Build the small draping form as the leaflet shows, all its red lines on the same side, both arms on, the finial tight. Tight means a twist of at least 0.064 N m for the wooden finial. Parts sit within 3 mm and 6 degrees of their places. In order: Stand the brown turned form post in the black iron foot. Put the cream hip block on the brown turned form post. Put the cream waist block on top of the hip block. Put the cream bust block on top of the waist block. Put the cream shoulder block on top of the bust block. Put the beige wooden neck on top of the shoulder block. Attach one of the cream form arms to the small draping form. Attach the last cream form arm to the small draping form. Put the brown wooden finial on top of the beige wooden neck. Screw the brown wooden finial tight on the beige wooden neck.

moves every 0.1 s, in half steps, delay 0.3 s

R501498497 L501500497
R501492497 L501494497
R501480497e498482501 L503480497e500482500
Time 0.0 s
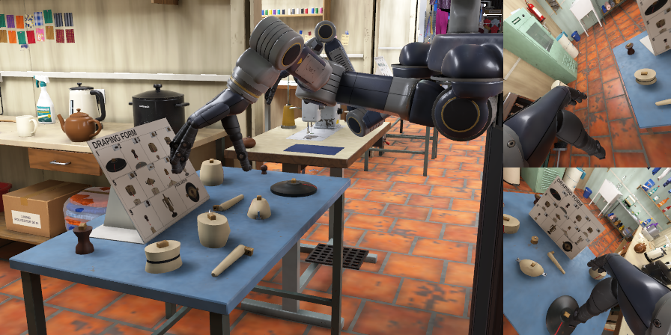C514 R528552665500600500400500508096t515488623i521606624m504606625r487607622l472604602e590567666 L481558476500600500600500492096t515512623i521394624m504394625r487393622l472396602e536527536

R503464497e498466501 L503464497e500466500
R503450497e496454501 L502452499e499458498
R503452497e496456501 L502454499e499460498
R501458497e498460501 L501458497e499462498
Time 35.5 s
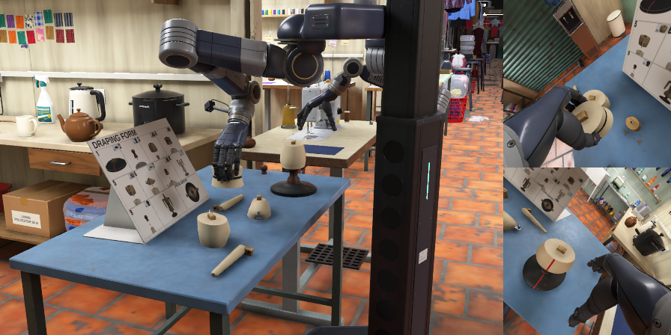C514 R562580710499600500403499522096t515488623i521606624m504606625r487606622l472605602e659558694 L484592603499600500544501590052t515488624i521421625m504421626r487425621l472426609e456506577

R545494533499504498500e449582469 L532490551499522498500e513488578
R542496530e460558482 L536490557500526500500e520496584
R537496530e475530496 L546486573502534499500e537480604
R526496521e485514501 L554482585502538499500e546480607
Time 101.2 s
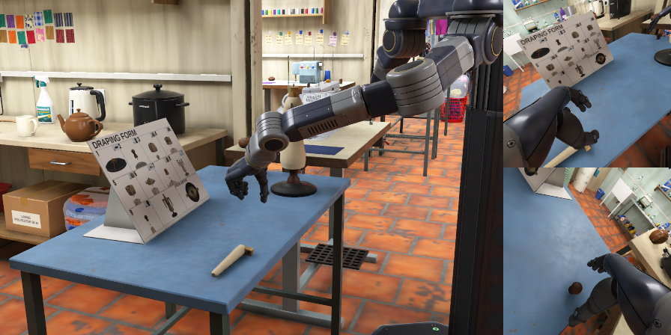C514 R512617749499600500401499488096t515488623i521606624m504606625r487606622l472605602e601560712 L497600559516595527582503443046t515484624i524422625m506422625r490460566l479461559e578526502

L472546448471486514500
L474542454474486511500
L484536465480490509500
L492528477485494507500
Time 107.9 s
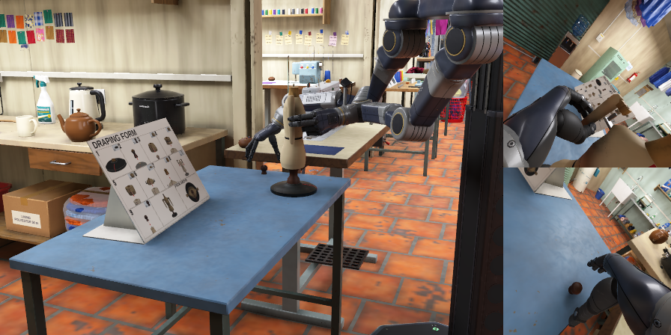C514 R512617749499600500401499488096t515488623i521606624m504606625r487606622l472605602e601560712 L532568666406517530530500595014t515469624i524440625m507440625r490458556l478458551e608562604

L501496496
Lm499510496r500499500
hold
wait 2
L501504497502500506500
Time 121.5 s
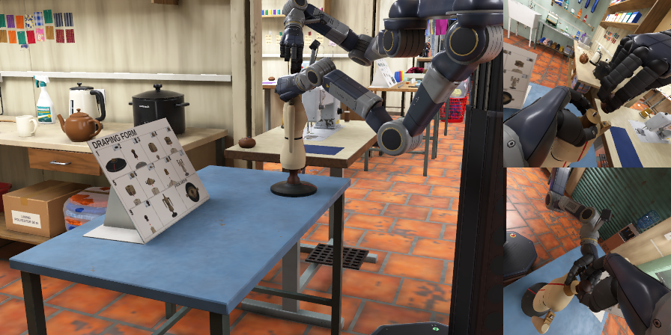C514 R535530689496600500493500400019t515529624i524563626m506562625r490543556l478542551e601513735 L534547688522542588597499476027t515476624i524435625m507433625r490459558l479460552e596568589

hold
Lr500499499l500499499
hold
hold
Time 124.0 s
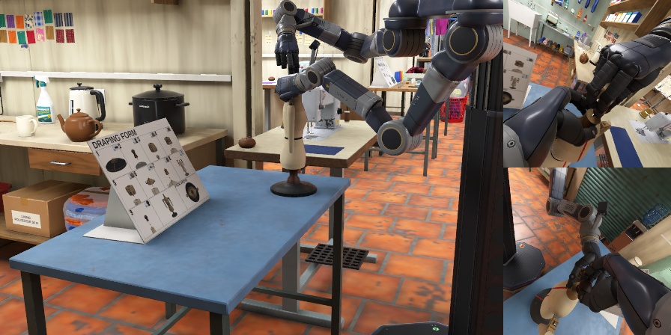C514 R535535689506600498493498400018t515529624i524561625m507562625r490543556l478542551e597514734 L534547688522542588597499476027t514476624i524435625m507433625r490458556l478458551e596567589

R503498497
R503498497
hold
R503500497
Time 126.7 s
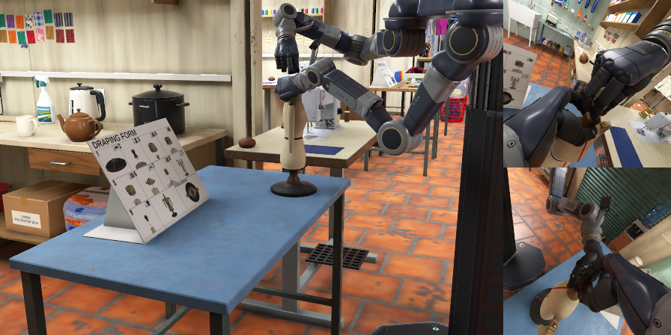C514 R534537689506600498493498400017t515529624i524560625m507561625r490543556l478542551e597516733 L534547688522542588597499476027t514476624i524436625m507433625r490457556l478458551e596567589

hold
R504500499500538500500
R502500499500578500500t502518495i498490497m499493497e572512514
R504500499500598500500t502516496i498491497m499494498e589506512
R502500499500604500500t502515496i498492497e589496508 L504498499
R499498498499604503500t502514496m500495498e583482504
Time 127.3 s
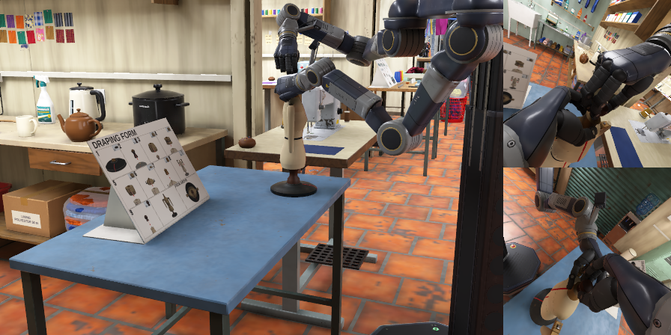C514 R534537689506600496465498406017t515529624i524560625m506561625r490543556l478542551e605517735 L534547688522542588597499476027t514476624i524436625m507433625r490457556l478458551e596568589

R499496498499602503500t501511497i499493498e568462500
R501494497498598501500t501510497i499492498
R503496497500594500500e515454501 Le502500499
R501498497500592500500e474478504
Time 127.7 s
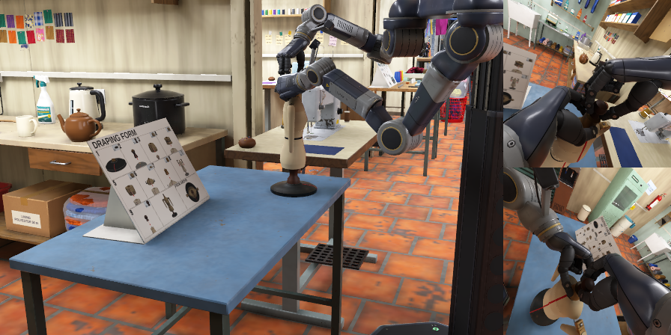C514 R534538689501600494409498458012t516532623i523559625m506559624r490543556l478542551e622513736 L534546688522542588597500476027t516476624i524435626m507433625r490457556l478458551e596567589

R500496500500592500500i499493498e448466503
R500494500500594500500m500497499e428440499
R502494499501594502500e408428491
R504494499501584502500t501506499i499496499m500498500e406438483
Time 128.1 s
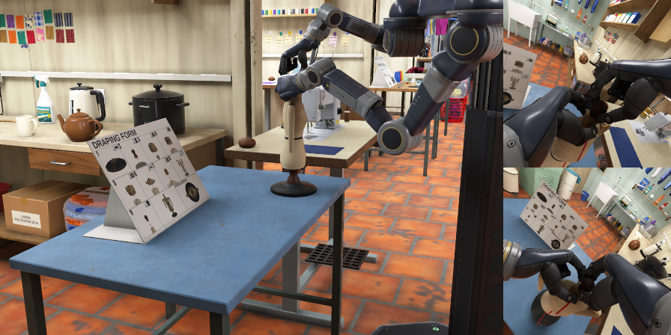C514 R534538689497600494403499525012t515532623i524559625m506559624r490543556l478542551e619505736 L534546688522542588597499476027t516476624i524435626m507433625r490457556l478458551e596568590

R504496499502550499500t500501500i500499500m500499500e439464487 Lt499477493
R502496499503516497500t500499500i500501500m500501500
R504486499505494490500t500498499i500502499m500502499
R504480499506474487500t501497499i500504499m500504499e503506501
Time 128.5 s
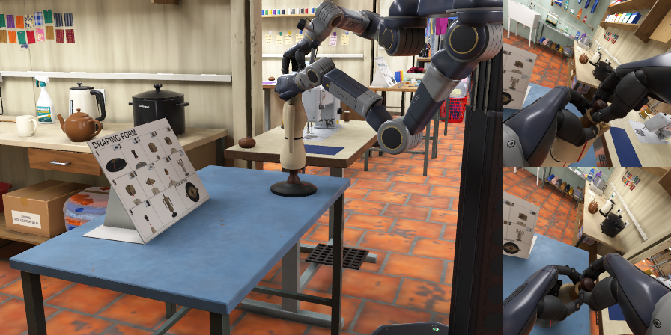C514 R534538689493600497431497573014t515531624i524559625m506560625r490543556l478542551e603493734 L534546688522542588597499476027t516476624i524435626m507434625r490457556l478458551e596567589

R503486497506446492500t501497499i500506499m500506499r500499501l500500501
R503494497501424497500t501493500i500511500m500510500r500498504l500499504e565572516
R504496499500410500500t500492500i499511500m500510500r500499503l500499503
R504498501500404500500t500495501i499505501m500506501r500498506l501498505
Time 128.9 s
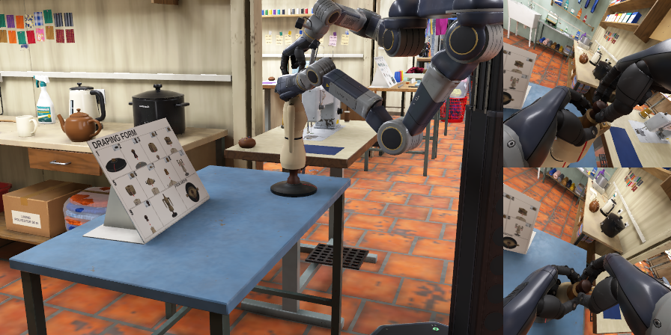C514 R534536689500600500418500557025t515525624i524565625m506565625r490543556l478542551e605495735 L534547688522542588597499476027t515476624i524435626m507433625r490457556l478458551e596567589

R502498499500402500500t500500501m500501501r500499504l500500503
R501500497500402500500r500500504l500500503
R501500496499400503500t500502500i500499500r500500502l500500502e494552494
R501500497499400503500r500500502
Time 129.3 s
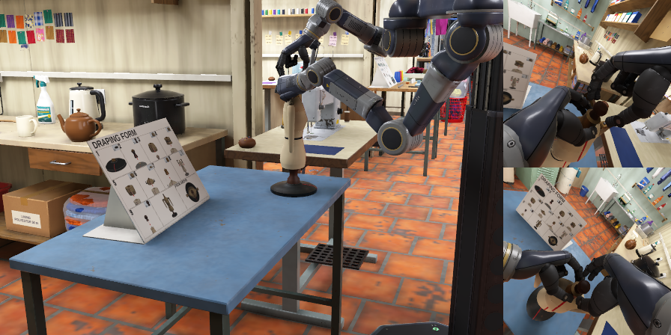C514 R535535689501600500400501491040t515519624i524574626m506574625r490541562l478540556e618512736 L534547688522542588597500476027t514476624i524435626m507433625r490457556l478458551e596567589

R502498499501402502500r500500502
R502500499502400499500r500500502l501500501e437500496
R501500497502400499500e431482496
R501498497500402500500r500499501e425478491
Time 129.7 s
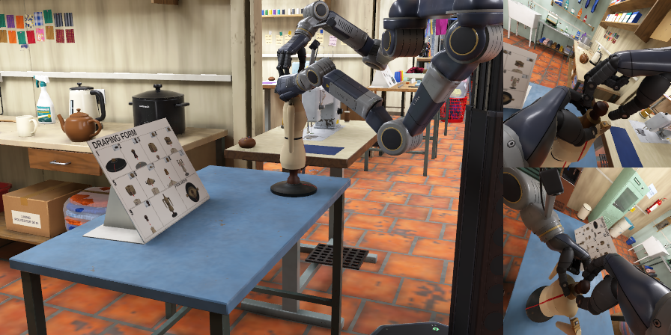C514 R534535689500600500433499426037t515521624i524573626m506573626r490541565l478540558e612521735 L534547688522542588597499476027t514476624i524435626m507433625r490457556l478458551e596567589

R503498497500402500500l500499501e432450491
R503500497501402502500t500504500i500494500m500494500e438414491
R502498499501408502500e444404485
R502496499500426500500t500504500i500494500m500494500e451422481
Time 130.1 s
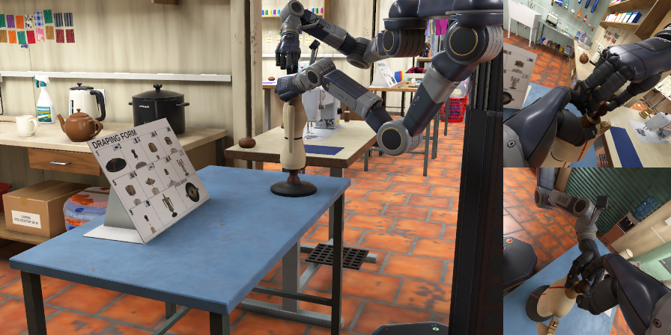C514 R534535689500600499501499400037t515521624i524573626m506573626r490540566l479539559e597515733 L534547688522542588597499476027t514476624i524435626m507433625r490457556l478458551e596567589

R501498497500460500500t500504500i500495500m500495500e472456486
Rt499504500
Rt499501500i500499499
Rt500503499i500497499m500497499r500500499l500500499
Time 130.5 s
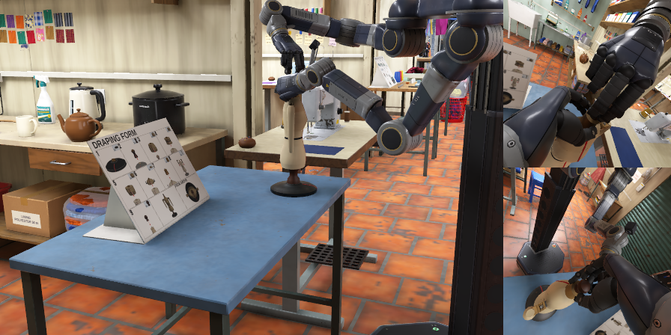C514 R534535689500600499552499414026t516526624i524566626m506566626r490540566l479539560e588499730 L534547688522542588597499476027t514476624i524435626m507433625r490457556l478458551e596567589

Rt501508498i499494499m500495498r500500497l501501498
Rt501513497i499492498m500494497l501500497
R503498497503528501500t501512497r500500497l501501497
R504498499503564501500t501513497i499492498m500493498r500500497e558500521
R504498501501588502500r500500497l500500498e582496525
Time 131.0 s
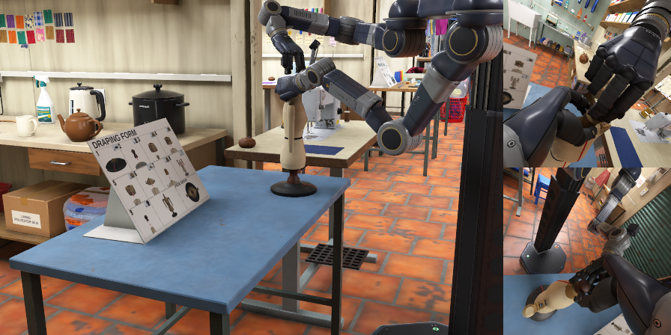C514 R534535689500600499552499414023t515527624i524565626m506564626r490540565l479539558e588499730 L534547688522542588597499476027t514476624i524435626m507433625r490457556l478458551e596567589

R504498501500598500500t502513497r500500497l500500498e594492521
R504498499498600501500r500500497l500500498e597486514
R501498497499600503500e599476505
R501498497501600502500t503512497r500501497l500501498e593460494
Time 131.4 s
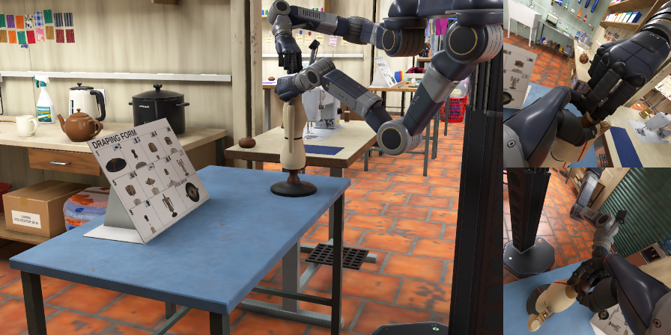C514 R534536689500600501505501400022t514527624i524564626m506564626r490540561l479540555e604498735 L534547688522542588597499476027t514476624i524435626m507433625r490457556l478458551e597567589

R504498499500598500500e579462490
R504498499500594500500e557486494
R501498497501588502500i499493498m500495498r500501499l500501499e533506497
R501498497501586502500t502511497l500501499e513512500 Lt503477493i499509497
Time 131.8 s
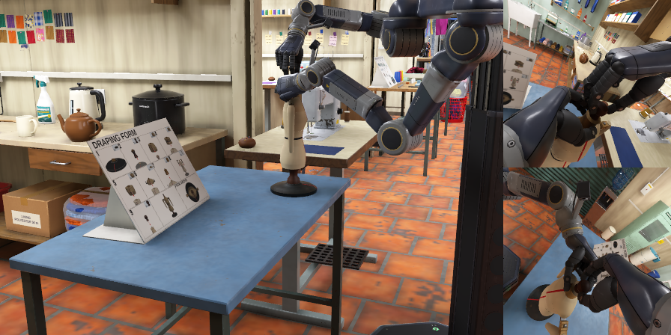C514 R534536689501600501435501424022t515527624i524564626m506563626r490540558l479540553e623490734 L534547688522542588597499476027t514476624i524436626m507433625r490457556l478458551e596567589

R501498497501586502500r500501499e489512504
R501498497500586500500r499501499e461516509
R501498496500588500500t502512497i498493498r499502499e427524510
R501498497503594501500t503513497m499494498e406504502
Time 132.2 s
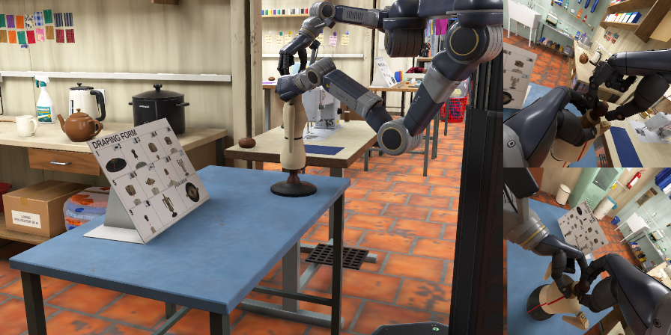C514 R534536689501600501402501480022t515527624i524564626m507563626r490541557l478542551e626492734 L534547688522542588597499476027t514476624i524436625m507433625r490457556l478458551e596567589

R501498497503594501500e396480491
R501496497502586499500t502511497i499494498m500495498e393478483
R501496497502558499500t501505499i500497499m500498499e422492486
R502496499502524499500t499500500i500501500m501501500e460510494
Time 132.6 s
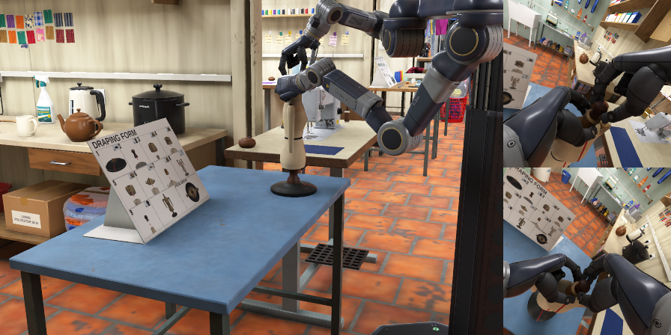C514 R534536689500600500411500546022t516527624i524564626m506563626r490543556l478542551e608493734 L534547688522542588597500476027t514476624i524436625m507433625r490457556l478458551e596568590

R504496501502480499500t500498500i500502500m500502500e510540509
R504498499500438500500t500497500i500503500m500504500e557560519
R504500499500412500500t500496500i500504500m500504500e584572518
R504498499500402500500t500495500i500507500m500508500r500498503l501498502e581574509
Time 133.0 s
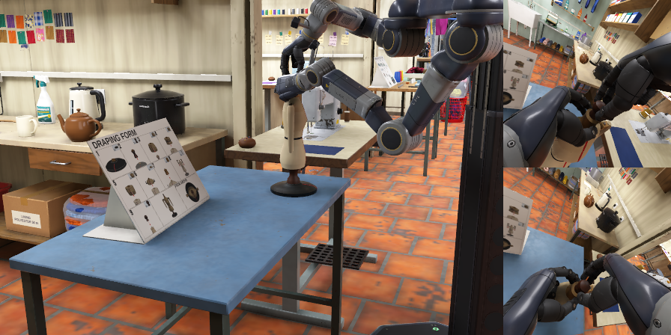C514 R534535689500600500430500572024t515526624i524565626m506564626r490543556l478542551e600495734 L534547688522542588597499476027t515476624i524435625m507433625r490457556l478458551e596567589

R502498499500400500500t500498500m500506500r500499503l501498503e564576502
R499498498501402502500i500503500r500498507l501498506e537568496
R499500498500402500500r500500504e511560494
R501498497500400500500r500500502e483548493
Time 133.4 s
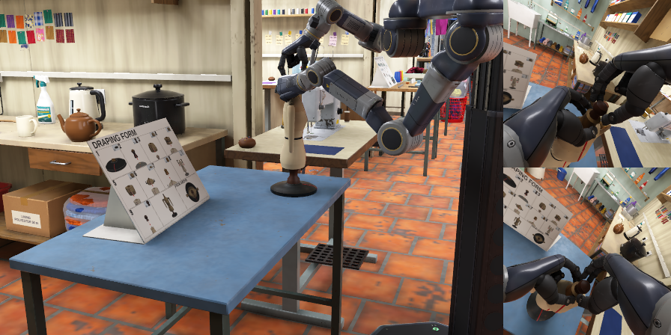C514 R534535689501600500401501515035t515521624i524571626m506571626r490542557l478541552e616511736 L534547688522542588597500476027t515476624i524435625m507433625r490457556l478458551e596567589

R501498497498398501500r500500502l500500502e462534494
R504498499500396500500l500500502e445518493
R504498499501398502500r500500502e437494496
R503500497501398502500r500500502l500500501e430484494
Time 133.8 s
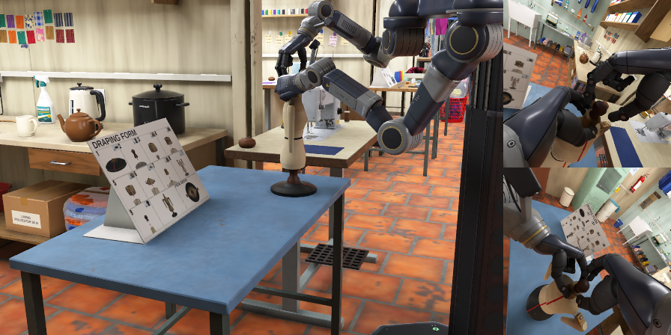C514 R534535689501600500417501443037t515521624i524573626m506573626r490541562l479539557e613521735 L534547688522542588597499476027t515476624i524435625m507433625r490457556l478458551e596567589

R503500497500398500500e425466491
R501498497500398500500t500501500i500497500m500498500e432428491
R502498499500404500500t500505500i500494500m500494500r500499501e442408490
R504498499501412502500i500494500e446406482
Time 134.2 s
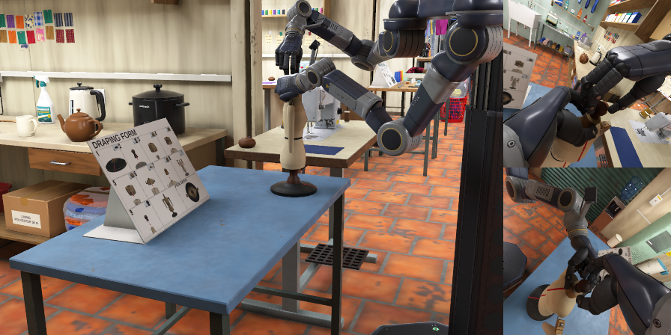C514 R534535689500600500481500402037t515521624i524573626m506573626r490541565l479539559e599517733 L534547688522542588597499476027t515476624i524435625m507433625r490457556l478458551e596567589

R504498499501438502500t500504500i500494500m500494500e463436483
Rt500504500i500496500m500495500e482474491
R502498499500496500500t499504500m500499499
Rt499502500m500498499
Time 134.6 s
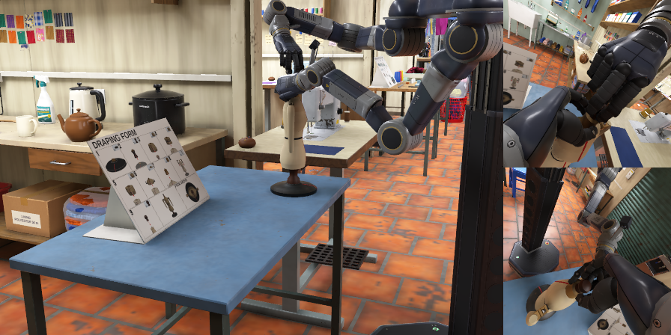C514 R534535689500600500547500412027t516525624i524567626m506568626r490540566l479539559e588500731 L534547688522542588597499476027t515476624i524435625m507433625r490457556l478458551e597567589

Rt500504499i499496499m500496499r500500499
R503498497500508500500t501508498i499493498m500493498r500500497l500500498e507494502 Lt500478494i498510497
R501498497500540500500t501512496i498492497m500492497l501500497e535488511
R502500499502572499500t501512497i499493498r500500497e566490520
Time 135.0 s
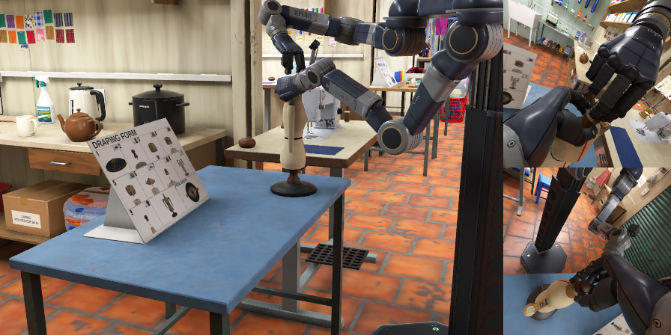C514 R534535689500600500552500415024t515527625i524565626m506566626r490540566l479539559e588499730 L534547688522542588597499476027t515476624i524435625m507433625r490457556l478458551e597567589

R504498499500590500500t501513497i499492498m500492498r500500497l501501497e584494523
R504498499501600502500e595490519
R502498499501602502500r500500497l500500498e601482510
R501498497501602502500m499493497r500501497l500500498e597468501
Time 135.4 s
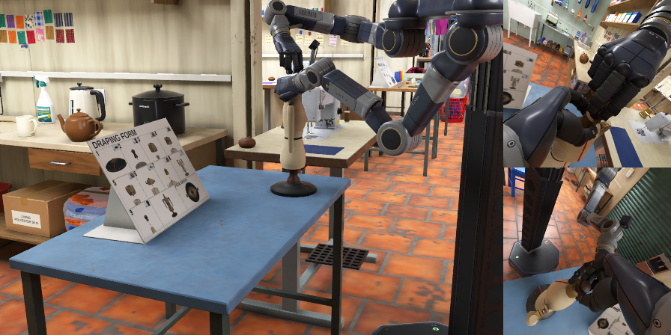C514 R534535689500600501518500402021t515528624i524564625m506565625r490540563l479539557e600497734 L534547688522542588597499476027t515476624i524435625m507433625r490457556l478458551e596567589

R501498497500602500500t501511497i498494498l500500498e587474496
R501498497498600501500t501509498m499494498r500501497l500501498e571488493
R501498497499594503500i499495499m500495498l500501498e551502495
R501498497501588502500r500501498e527506499
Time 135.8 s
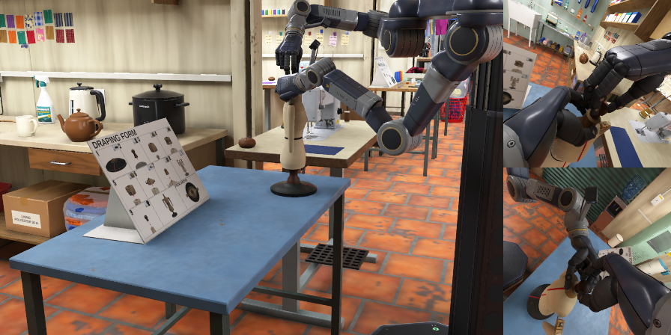C514 R534535689501600502445502416021t515528624i525563626m506564626r490540559l479540554e620491735 L534547688522542588597499476027t515476624i524435625m507433625r490457556l478458551e596567589

R501498497501586502500l500501499e505510503
R501498497501584502500t501509498r500501499e482506504
R501498497500586500500t501508498r500502499e456502506
R501498497500592500500m500496498e426502506
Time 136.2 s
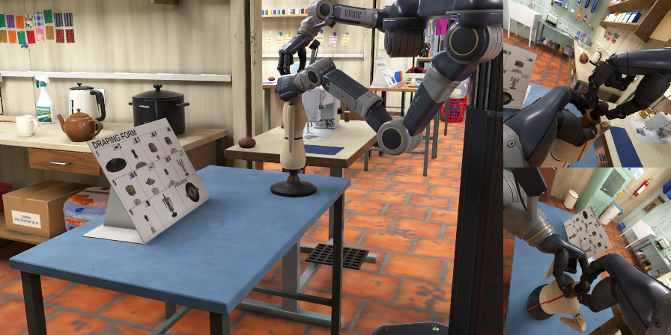C514 R534535689501600501404501471021t515527624i524563626m506564626r490541557l479541551e627491734 L534547688522542588597499476027t514476624i524435625m507433625r490457556l478458551e596567589

R502498499501594502500t501507499i499496499m500496499r500501500e401500500
R502498499501592502500r500500501l500500501e389496491
R501498497500580500500t501505499i499497499m500498499e394504485
R501500497502546499500t500501500i500499500m500500499r500500499l501500500e432508487
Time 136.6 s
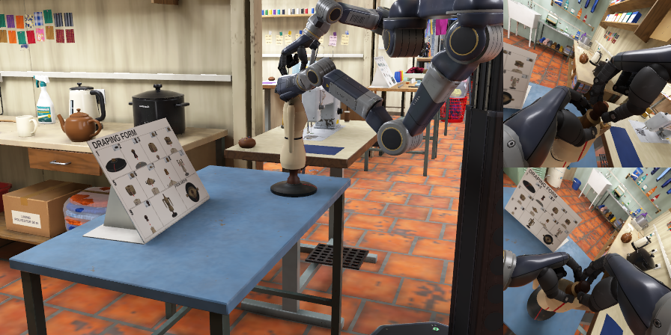C514 R534535689501600500407501536021t515527624i524563626m506564625r490543556l478542551e612492735 L534547688522542588597500476027t514476624i524436625m507433625r490457556l478458551e596567589

R499500498502506499500t500499500i500501500m500501500r500500499l500500499e486500496
R502500499499462498500t500498500i500503500m500503500e544510511
R504502499499428498500t500497499i500504500m500504500e578538520
R504500499500410500500t500496499i500507500m500506500r500500501l500500501e586566517
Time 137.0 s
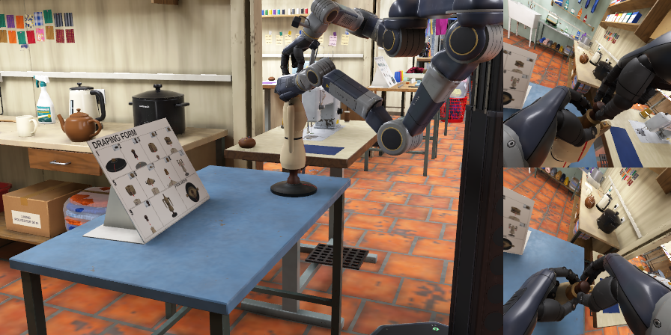C514 R534535689500600500432500573023t515526625i524563626m506564625r490543556l478542551e599492733 L533547688522542588597499476027t514476624i524435625m507433625r490457556l478458551e596567589

R502500499500402500500t500494499i500508499m500506500r500500503l501499504e577578510
R501498497500402500500t500497500r500499504l501499503e559578506
R501498497499402503500t500500501i500503500r500498506l501498505e533572497
R502498499499400503500t500502500r500499504l500500503
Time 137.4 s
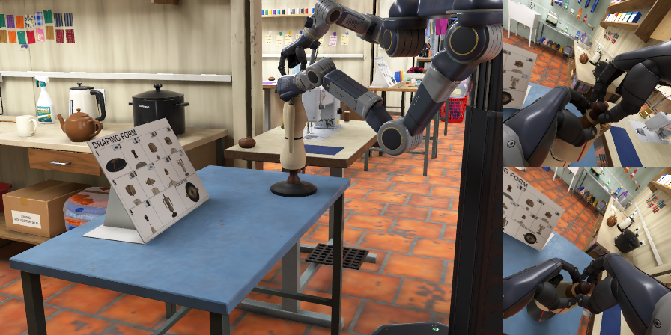C514 R534536689501600500404501527033t515522624i524569626m506569625r490543556l478542551e615504736 L534547688522542588597500476027t514476624i524436625m507433625r490457556l478458551e596567589

R502498499501400502500i500499500r499501503l500500503
R501500497500398500500t500501500r500500502l500500502
R501498497500398500500r500500502e437516494
R501498497500398500500e433490495
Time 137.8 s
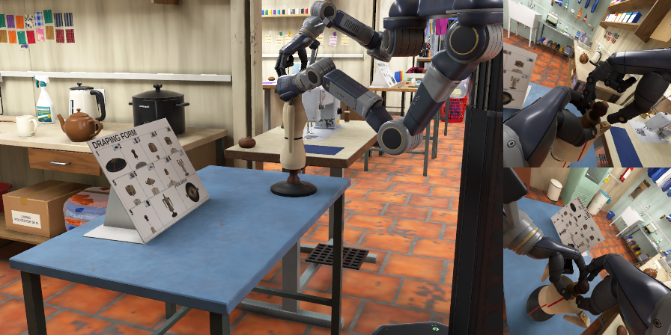C514 R534535689500600500411501455037t515521624i524573626m506572625r490541562l478540557e617517735 L534547688522542588597499476027t514476624i524436625m507433625r490457556l478458551e596567589

R502498499501398502500r500499501l500500501e423482492
R504500499501398502500r500499501e420468489
R503500497500400500500t500504500i500497500m500496500r500499501l500499501e431430489
R501498497502404499500t500505500i500496500m500495500e440408484 Lt502477494e500496500
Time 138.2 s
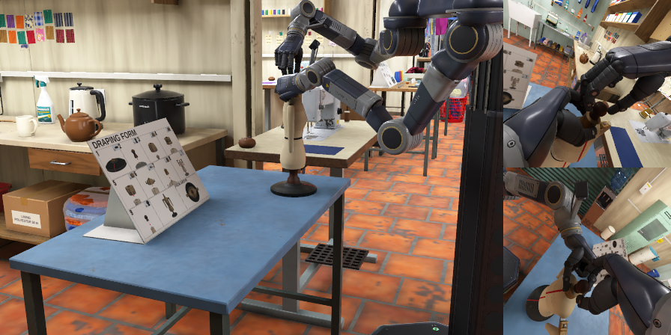C514 R534535689500600500467500406036t515521625i524572625m506572625r490541565l478540558e602517734 L534547688522542588597499476027t514476624i524436625m507433625r490457556l478458551e596567589

R502496499501416502500t500505500i500496500m500495500r500500501e447414480
R502498499500450500500t500505500i500496500m500495500e470448485
R504500499500484500500t499504500i500496500m500495500
Rt500501500i499500500m500499500
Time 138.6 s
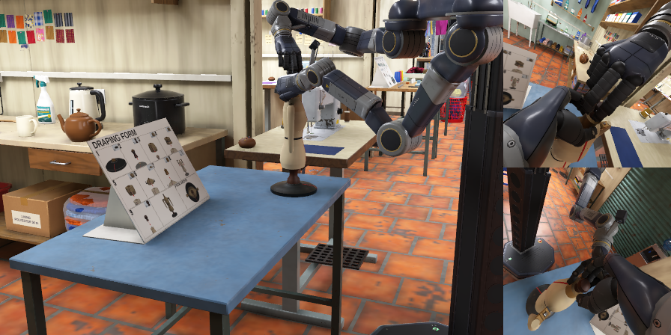C514 R534535689500600500539500408029t516525625i524569625m506568625r490540566l478539559e589501731 L534547688522542588597499476027t514476624i524436625m507433625r490457556l478458551e596567589

Rt500505498i499499499m500498498r500500498l501500499
Rt501510497i499497499m500496498r500500497l501500497
R501498497502520499500t501510497i499495499
R501498497502554499500i499494499m500494498r500500497l501500497e546500516
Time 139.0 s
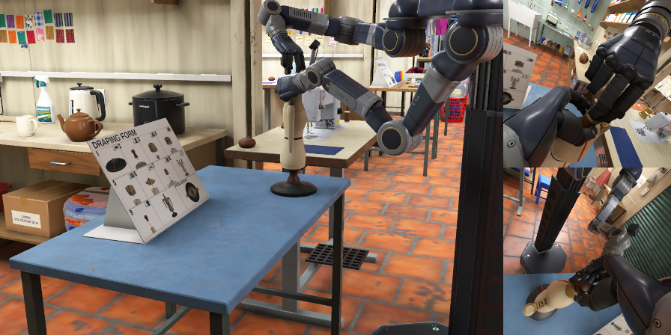C514 R534535689500600500552500415025t515527625i524568625m506566626r490540566l478539559e588499730 L534547688522542588597500476027t514476624i524436625m507433625r490457556l478458551e596567589

R504498499501580502500t501509498r500500497l501501497e573498524
R504498499501594502500t501510498i499494499e588496523
R504498499501600502500r500500497l500500498e599490517
R503498497498602501500t501511497l500500498e600480509
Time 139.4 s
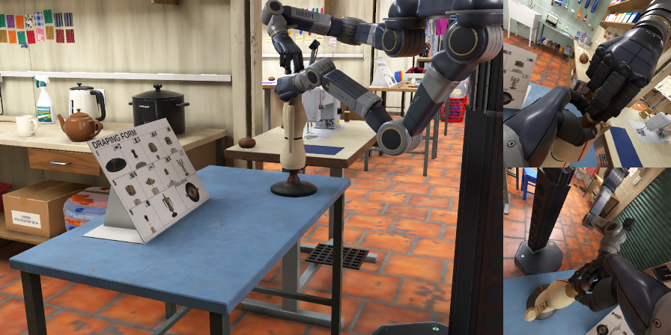C514 R533536689500600501528501404022t515529624i523567625m507566625r490540562l479539556e596499733 L534547688522542588597499476027t514476624i524436625m507433625r490457556l478458551e596567589

R501498497498602501500r500501497e595468500
R501498497501598502500e583460491
R503500497501594502500r500501498l500501499e563480492
R503500497498588501500e539506497
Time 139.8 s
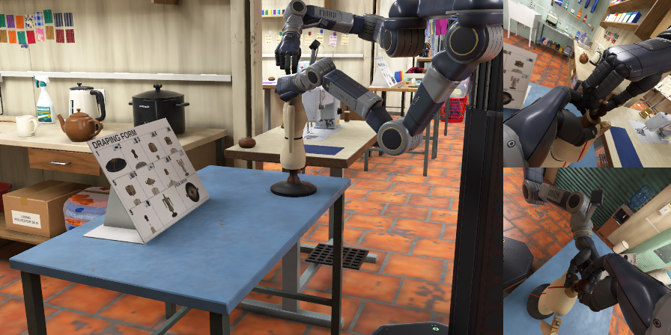C514 R534535689501600501455501411022t515529624i523567625m507565625r490540559l479540553e617494735 L534547688522542588597500476027t514476624i524435625m507433625r490457556l478458551e596567589

R501500497498586501500e517506501
R499500498500586500500r499501499l500501499e498498501
R499500496501584502500e472502503
R501500496501586502500e442518509
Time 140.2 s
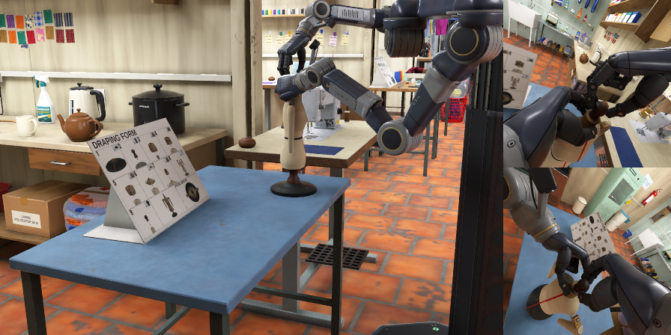C514 R534535689501600501408501460021t515529624i523567625m506564624r491541557l479541552e627491734 L534547688522542588597499476027t514476624i524435625m507433625r490457556l478458551e596567589

R499500498500594500500e415504505
R500500500500596500500e395492495
R499500498502590499500e385492486
R501500497502570499500t501506499i500498500m500499500e404500486
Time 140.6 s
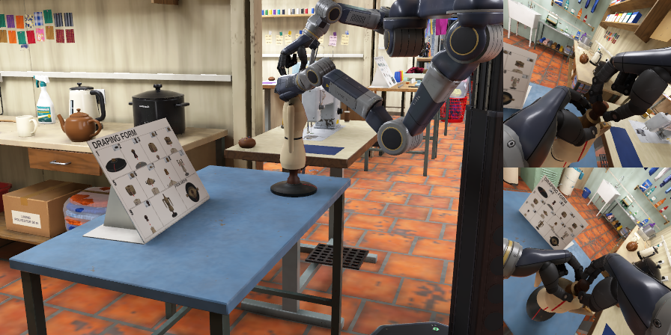C514 R534535689500600500403501524021t514529624i523566625m506564624r490542556l478541551e616492735 L534547688522542588597499476027t514476624i524435625m507433625r490457556l478458551e596567589

R504500499502536499500t501500500i500501500m500501500e448504490
R504502501501494497500t500498500i500502500m500502500e503512503
R504502501501450497500t501498500i500503500m500503500e552534516
R504502499499420498500t501497500i500504500m500504500e581556521
